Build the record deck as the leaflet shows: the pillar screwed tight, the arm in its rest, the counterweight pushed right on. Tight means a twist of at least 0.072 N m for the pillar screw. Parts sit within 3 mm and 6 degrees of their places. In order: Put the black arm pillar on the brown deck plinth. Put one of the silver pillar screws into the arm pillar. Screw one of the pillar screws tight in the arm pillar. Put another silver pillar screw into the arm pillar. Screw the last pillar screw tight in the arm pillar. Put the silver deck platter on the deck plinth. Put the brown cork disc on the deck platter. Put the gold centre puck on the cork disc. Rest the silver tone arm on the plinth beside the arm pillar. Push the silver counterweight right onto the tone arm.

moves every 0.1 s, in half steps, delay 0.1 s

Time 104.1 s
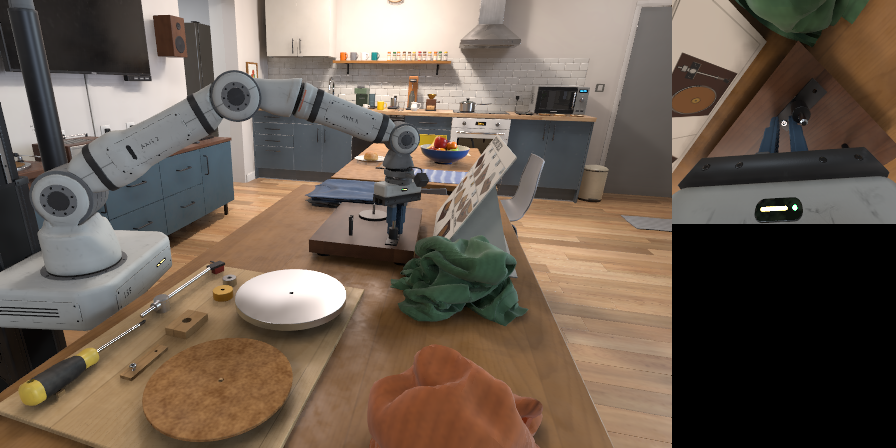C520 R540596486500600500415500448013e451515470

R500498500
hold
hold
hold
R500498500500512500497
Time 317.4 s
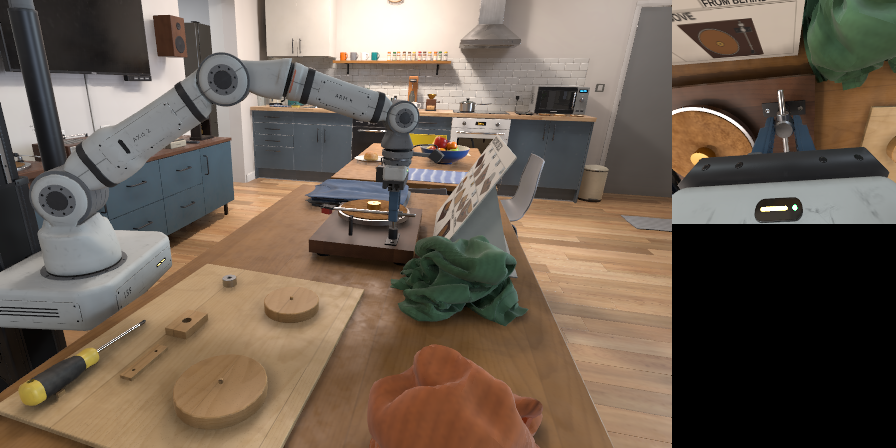C520 R538584479500600500474500403025e447507466

R498506501
R498508501
R498510501
R498508501
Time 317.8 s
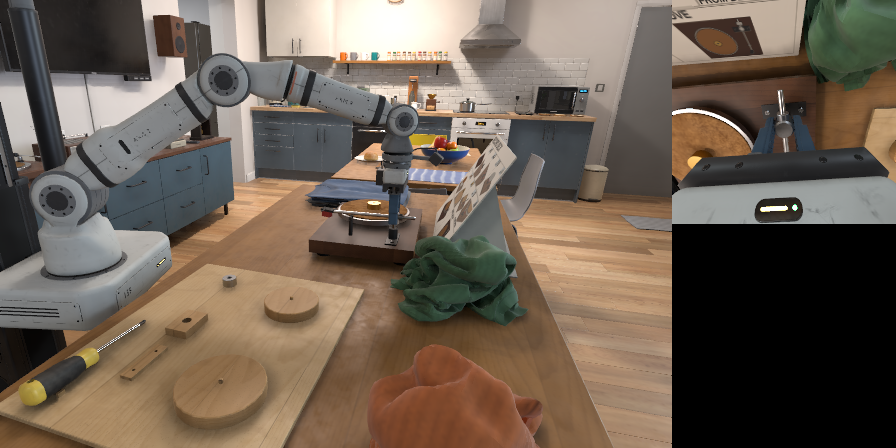C520 R538585479501600500474500403025e447507466

R498508501
R498506501
R500506500
hold
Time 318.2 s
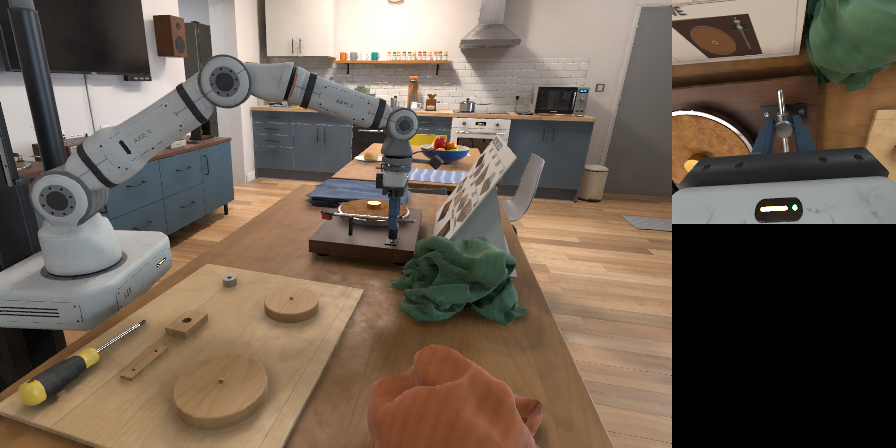C520 R538587479501600500474500403025e448508466

R497504500
R497502500
R498502501
R500498500
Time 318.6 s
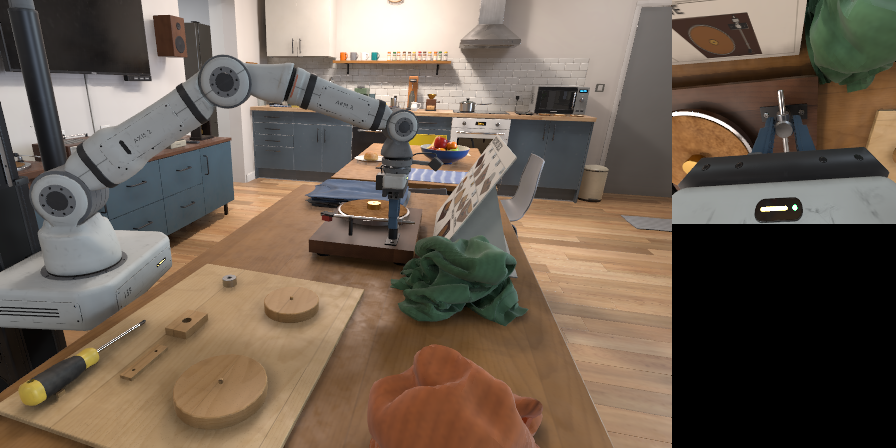C520 R538588479501600500474500403025e448508466

hold
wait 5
R498500501
hold
R498502501
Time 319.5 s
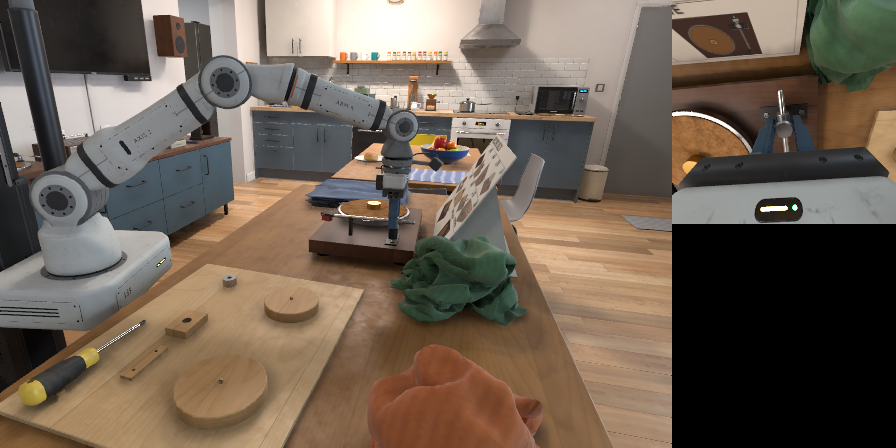C520 R538588479500600500474500403025e448508466

hold
R498502501
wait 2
R498502501500500500519
hold
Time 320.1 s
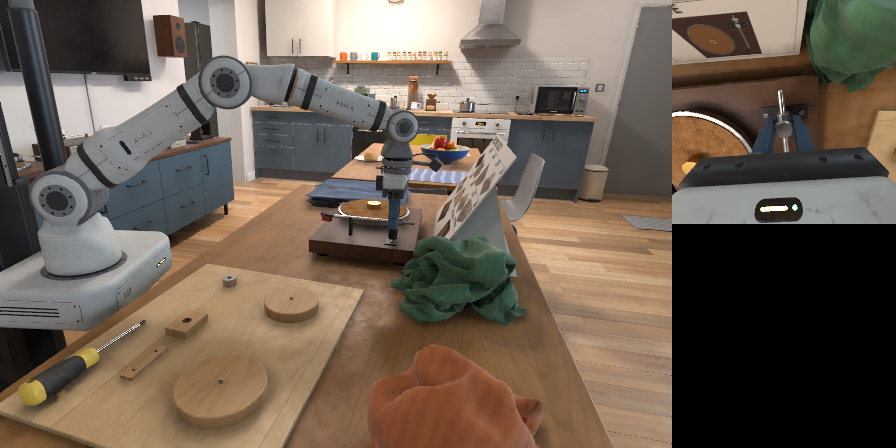C520 R538588479500600500474500403025e448508466

hold
hold
hold
hold
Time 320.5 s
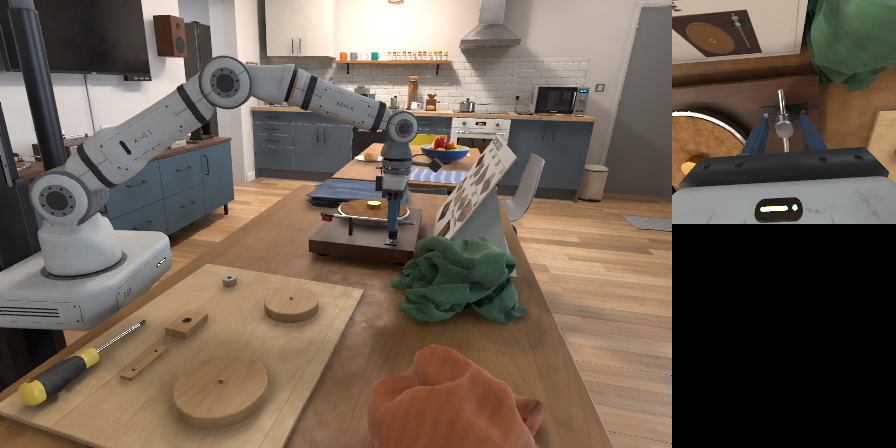C520 R538589479500600500474500403044e448508466

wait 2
R499484498
R499468498
R494448495500500503500
R490442493
R493458493
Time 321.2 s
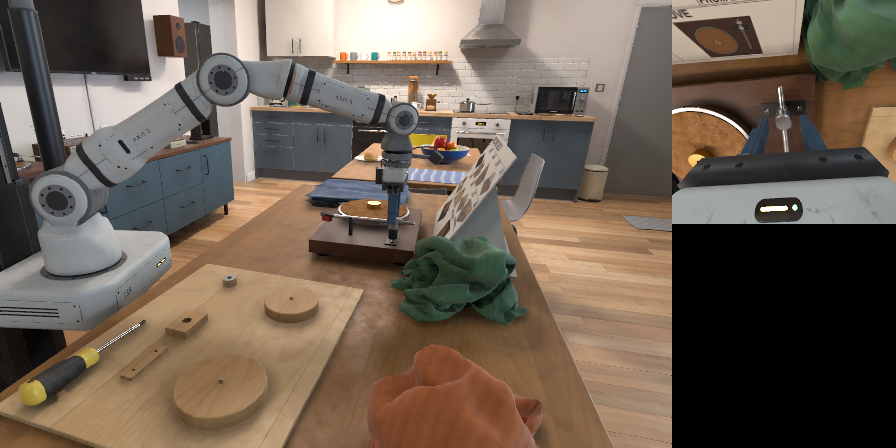C520 R537581478499600500474500403044e446506466

hold
R500498500
hold
hold
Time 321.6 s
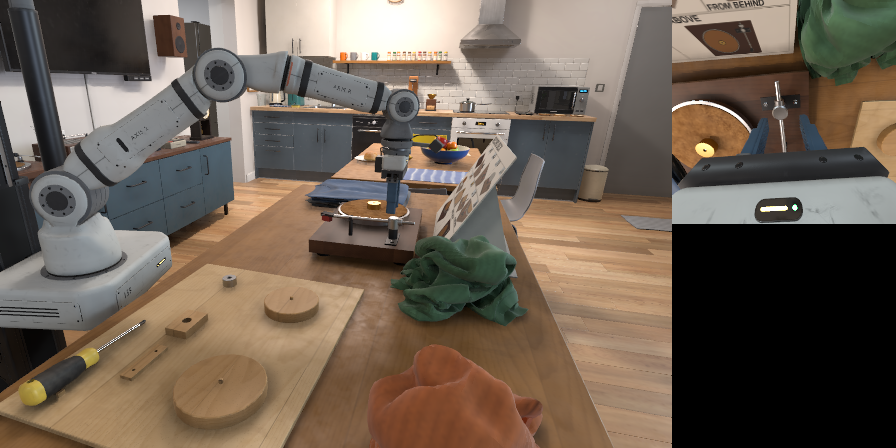C520 R537578477499600500474500403044e446505466

hold
R479484481501498504500
R456468463503496508500
R437470454505496514500
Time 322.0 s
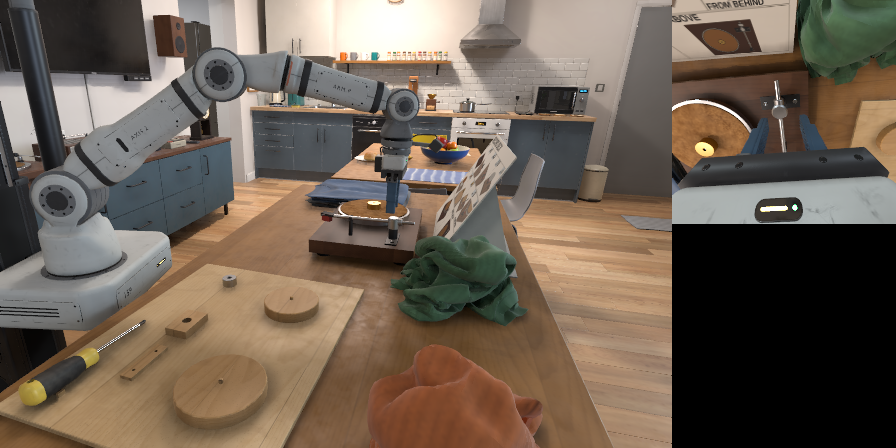C520 R534576475497600500475499403044e443501464

R430488454504496519500
R430500457503496525500
R427498457504496526500
R425498458504494526500
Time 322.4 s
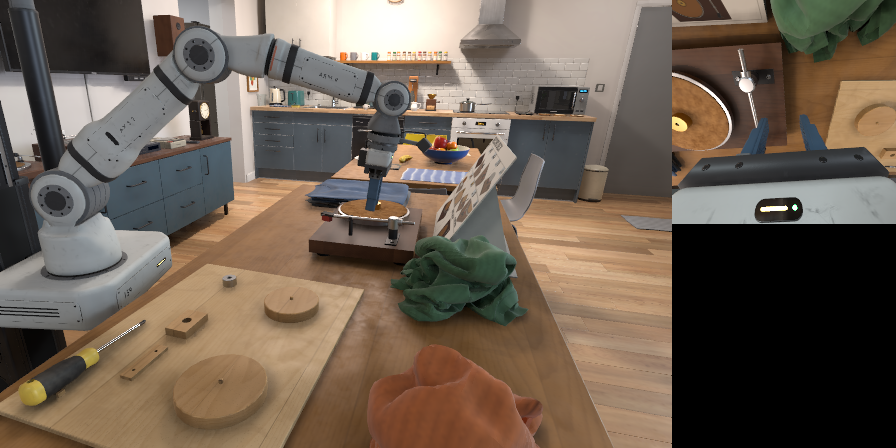C520 R522573467486599503478500402044e439496460

R424498459503494525500
R422500460505494524500
R423500462505496524500
R423500462504496526500
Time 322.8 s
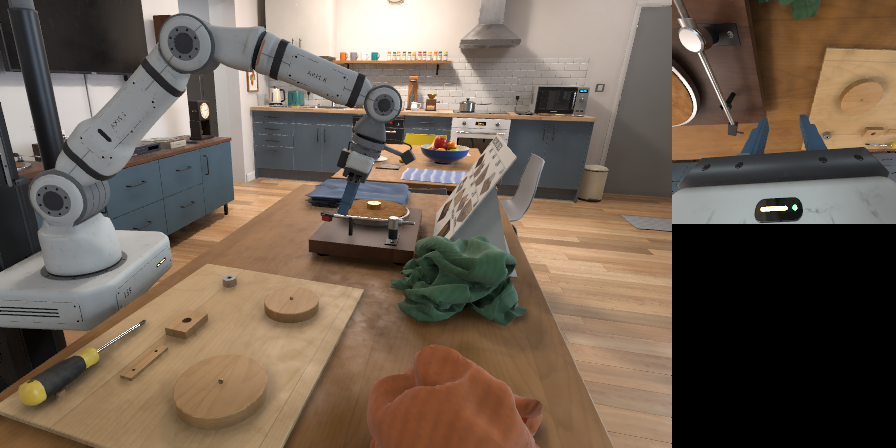C520 R506573458469595505482499402044e435491455

R423500464504496526500
R421502466504494526500
R421502466504494526500
R424508466503494525500
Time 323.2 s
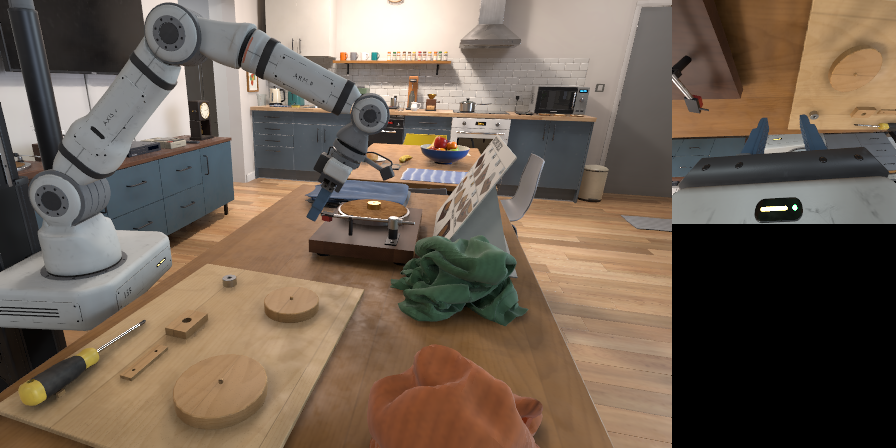C520 R490573451452587507485500401044e431488452

R425516468501496526500
R426524469501496526500
R429530473503494525500
R432536475502494523500
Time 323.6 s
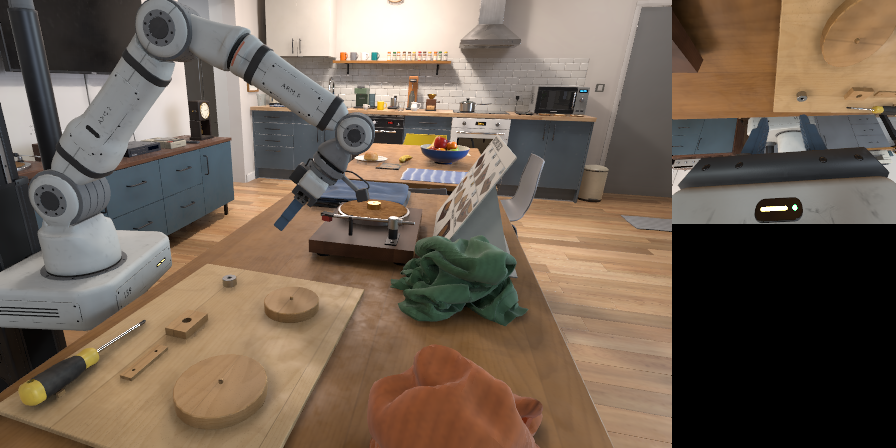C520 R474576444437577507489499401044e429487449

R436540477502496523500
R439544477502496523500
R440544479501496522500
R448540483501496519500
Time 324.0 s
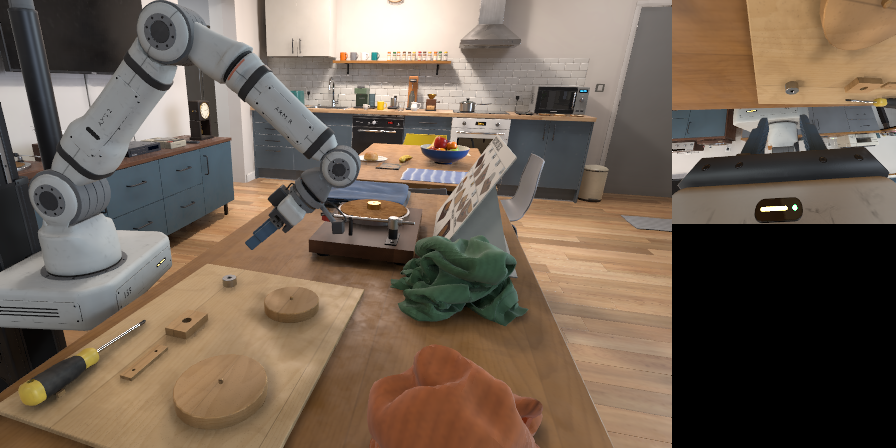C520 R460585439424565506492500400044e432489446

R457536489502496516500
R469528491501496512500
R478518494500498507500
R490508497
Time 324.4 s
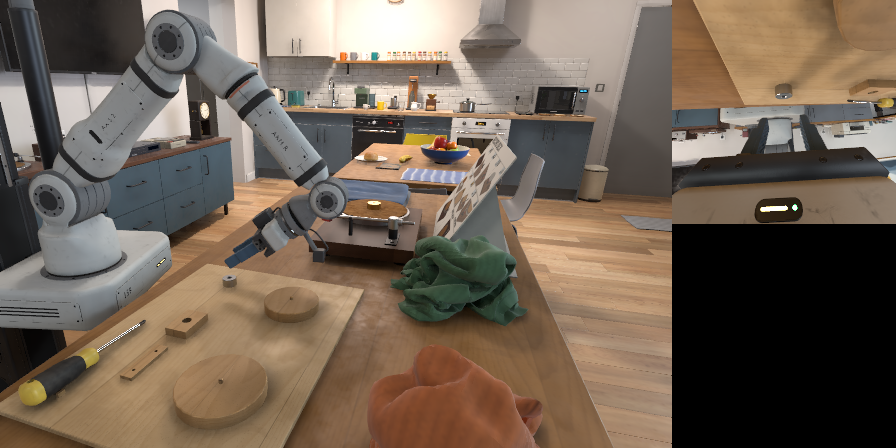C520 R450593436417555504495500400044e436493444

hold
R500500500
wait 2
R498502501500500500503
R498508501
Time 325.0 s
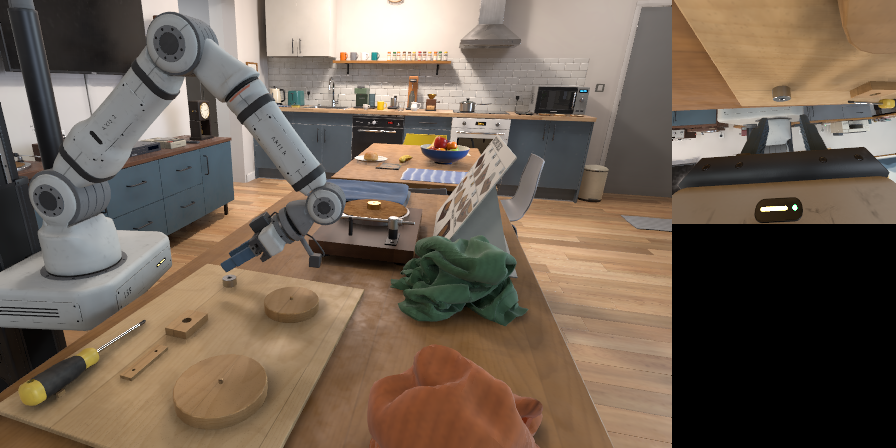C520 R449593436416555504495500400044e436493444

R497512500
R497512500
R497512500500500500503
R497512500500500500494
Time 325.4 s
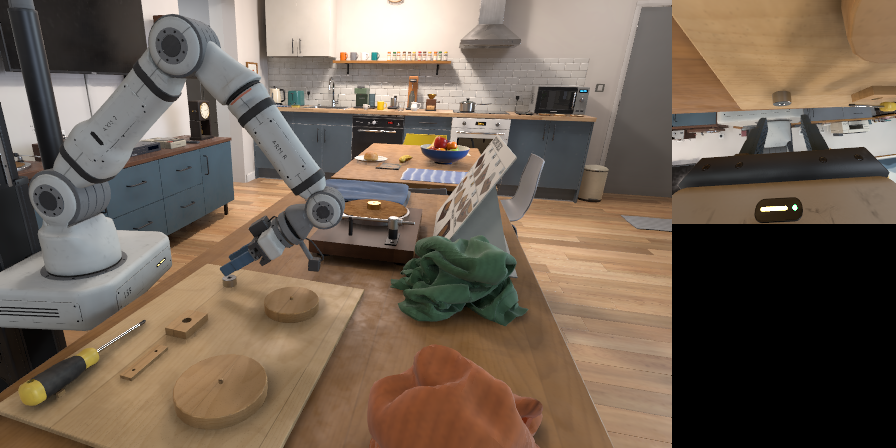C520 R449596436416555504495500400047e437494443

R497512500500500500493
R497510500
R498510501
R498512501
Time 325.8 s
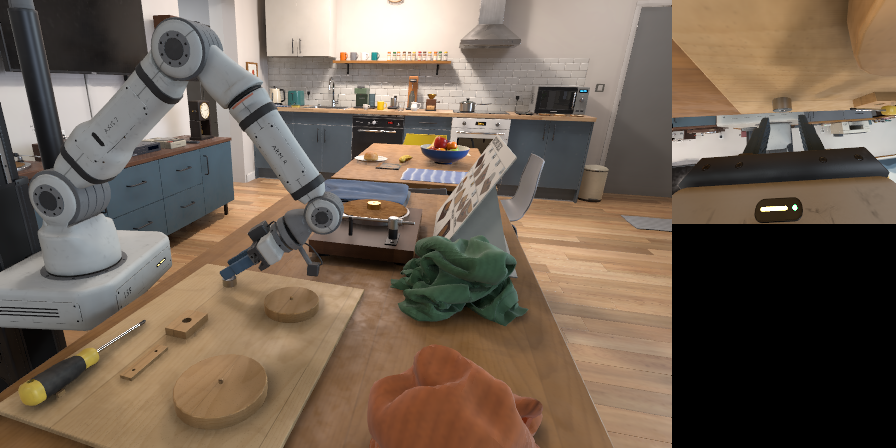C520 R449598436416555504495500400040e438495443

R497512502
R496512501
R497510500
R497512500500500500503
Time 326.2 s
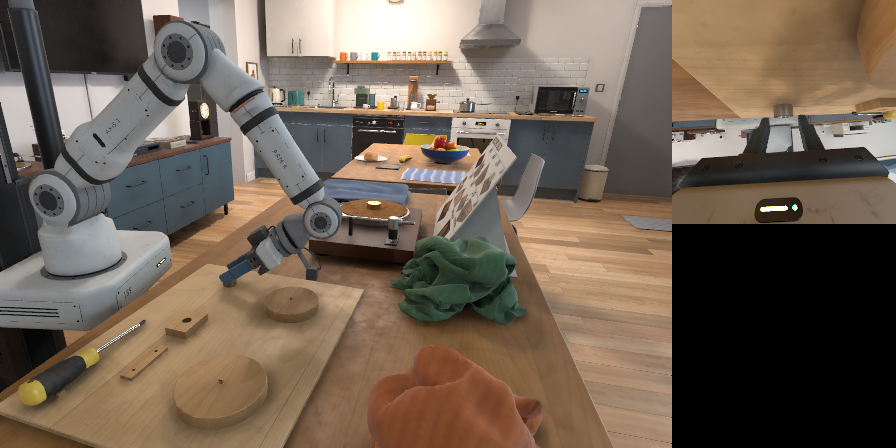C520 R448601436416555504495500400040e439497443

R497512500
R497510500
R498508501
R498508501500500500496
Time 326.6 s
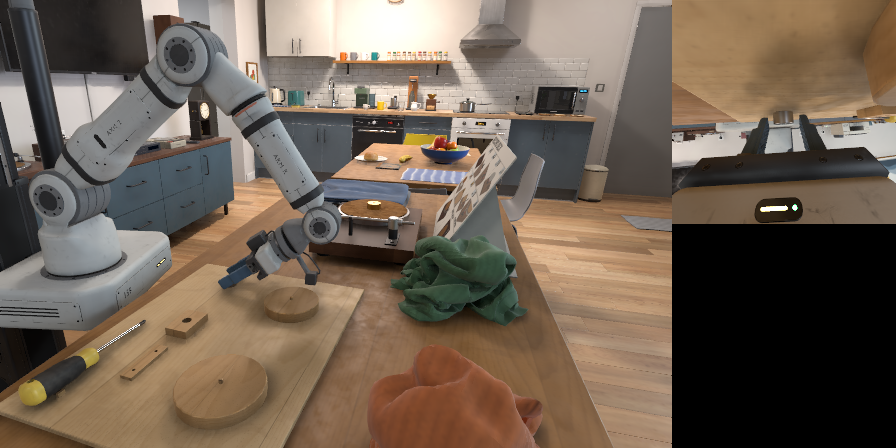C520 R447603436416555504495500400043e440498443

hold
hold
hold
hold
R500500500500500500461
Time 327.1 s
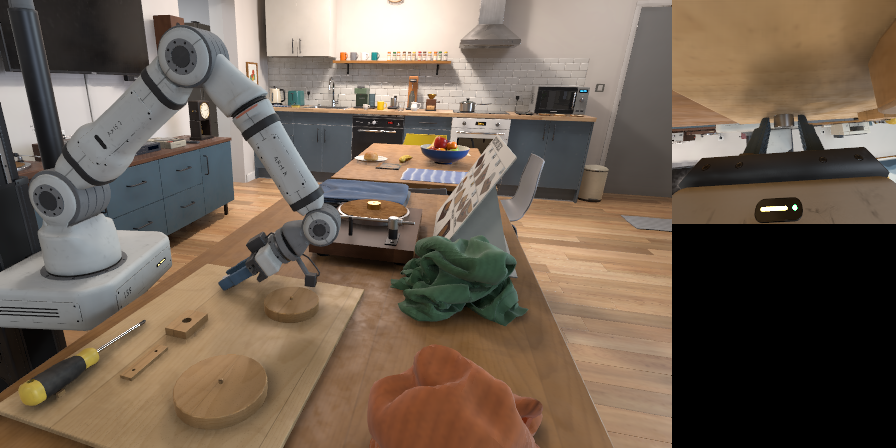C520 R447604436416555504495500400039e440498443

hold
hold
hold
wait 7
R502486499
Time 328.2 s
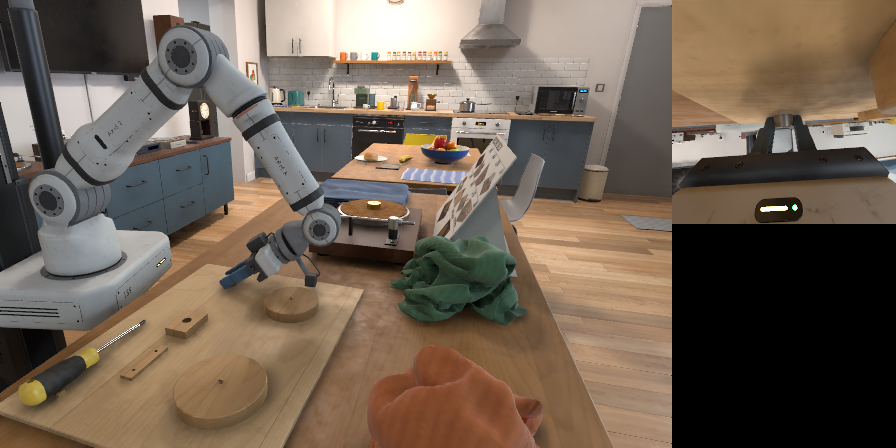C520 R447604436416554504495500400027e440498443

R504472499
R507454500499500496500
R514444502500502490500
R525440504498502484500
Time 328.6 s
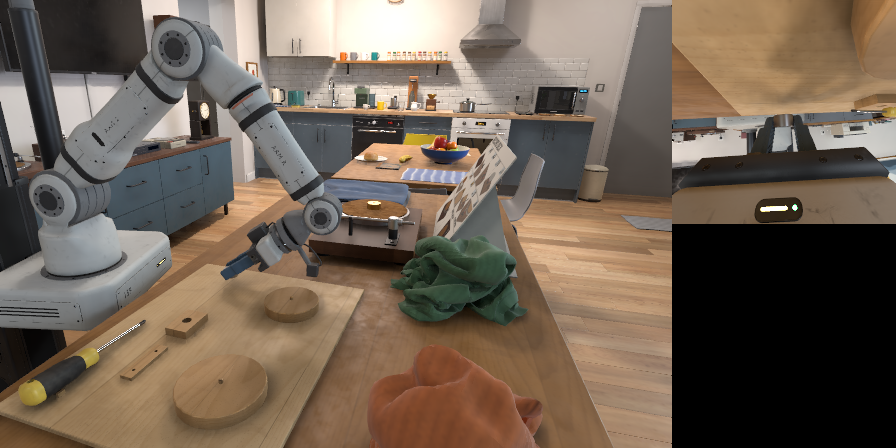C520 R449596436418557504495500400027e435493444

R535442507499502481500
R543446511499502481500
R548450515499504481500
R553458519499504478500
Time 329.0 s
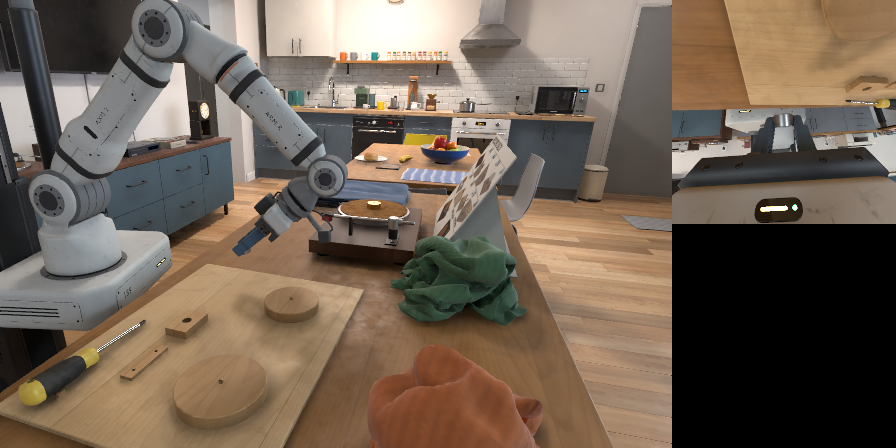C520 R458584438427568505493500400027e428486446

R557466521497502475500
R557476521496502471500
R558482522495504469500
R559484527497504468500
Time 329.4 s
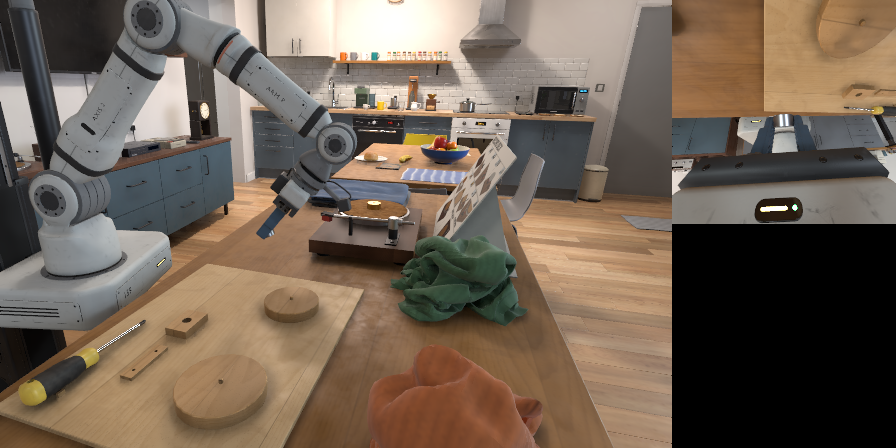C520 R468579442440580505491499400027e425484448

R562484532497504468500
R563486533495504466500
R563486536495504466500
R564488538495504469500
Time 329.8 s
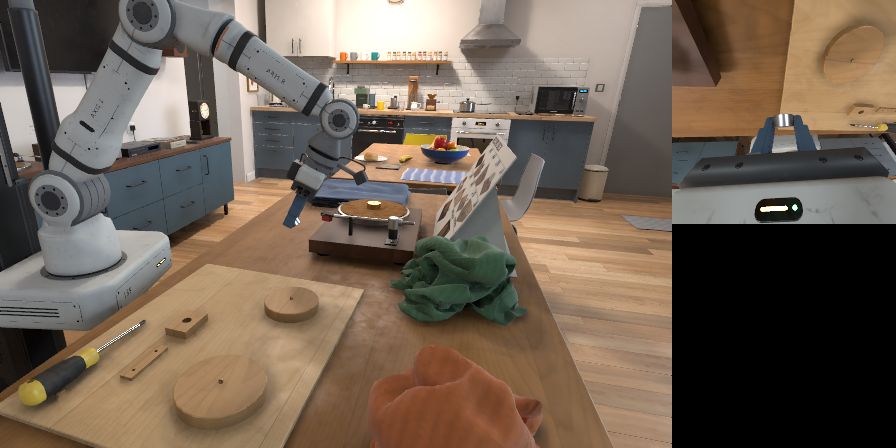C520 R481576449460592503488498401027e422481451

R565488539496504471500
R567490538496504471500
R567488538497504468500
R564490538497504468500
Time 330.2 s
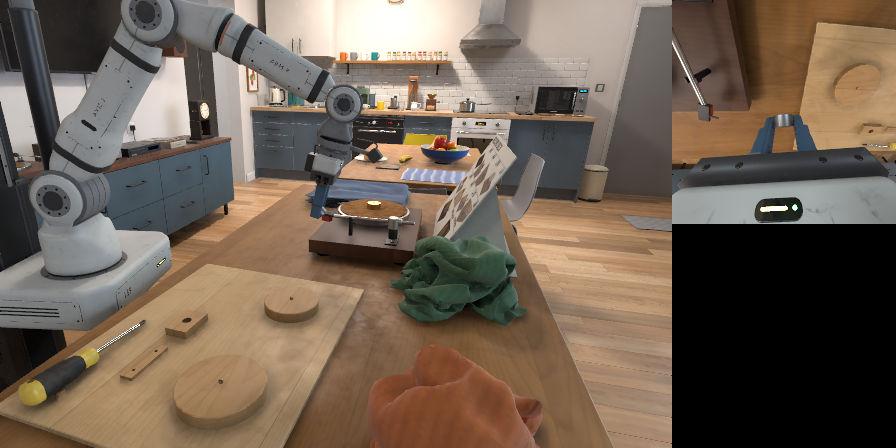C520 R495574457480598501485498401027e421480455

R564492538495502469500
R566494534495502469500
R569494534495504469500
R570494529497504468500
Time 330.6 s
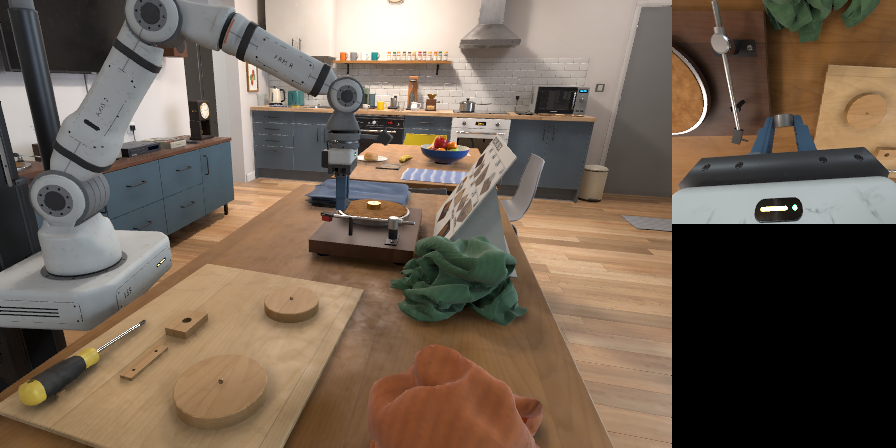C520 R509572464502600498482498402027e421480459

R571496527497504468500
R572496525495504469500
R572498522495504472500
R574500518495502476500
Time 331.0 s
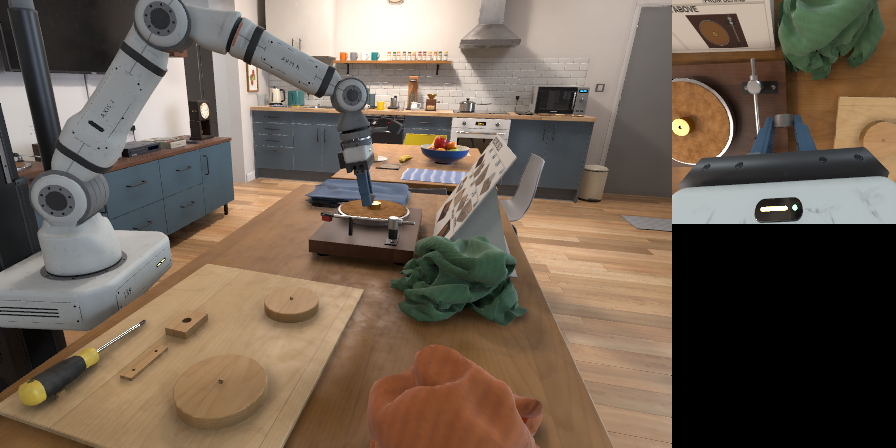C520 R526571470526596494479499402027e424483463

R574502513495502479500
R572504515495504479500
R572506515495504479500
R571510510496502478500
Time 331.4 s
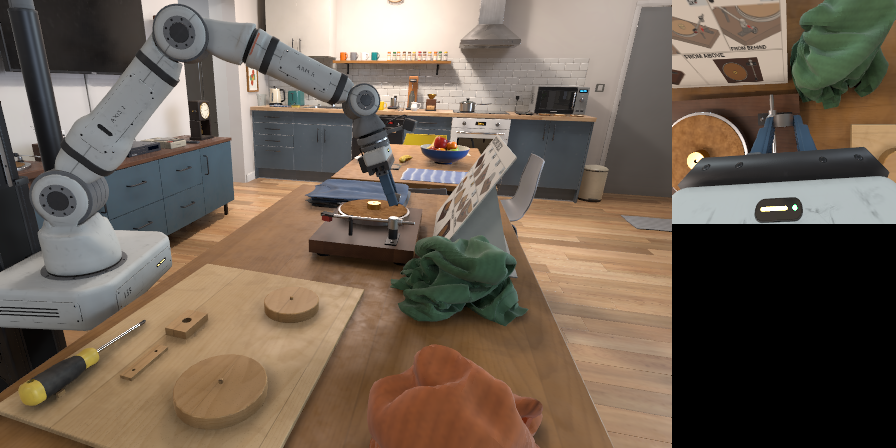C520 R539572473538592490477499403027e429487465

R567518508495502476500
R554530503495504479500
R540542498496502484500
R522548496
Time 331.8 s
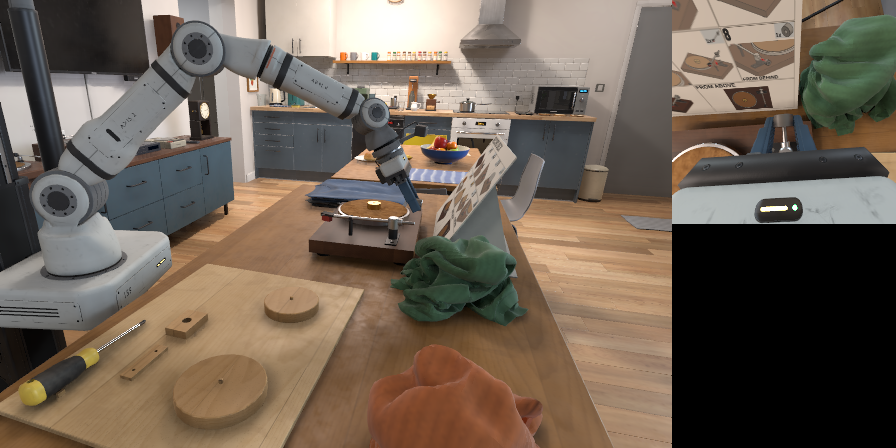C520 R553578475552585486475500403027e437495468

R508548497
R500536500499502498500
R499526498
R498512501
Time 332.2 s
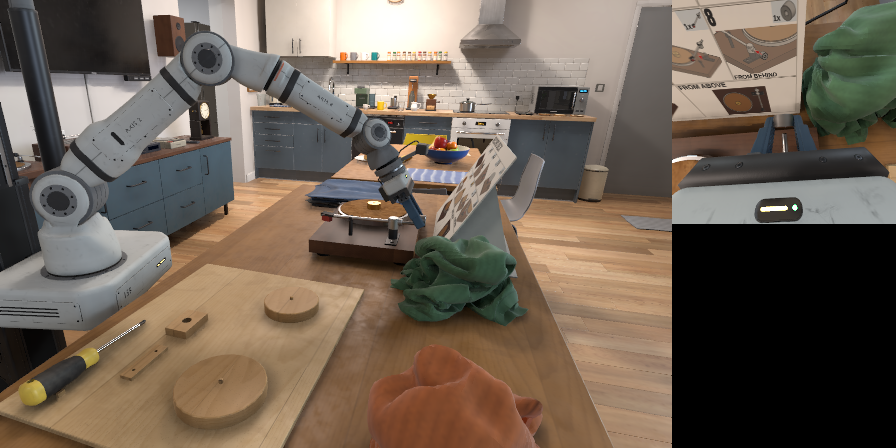C520 R554586474553584485474500403027e439497468

hold
hold
R499498498
hold
hold
